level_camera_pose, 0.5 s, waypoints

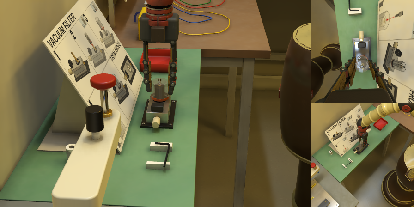R 6 536 1201, 0 100 0, -100 0 10, 42. Camera 616, 0 44 90, 100 1 0
R501634550500600500400500510042

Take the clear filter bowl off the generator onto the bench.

R501623551500600500400500510037
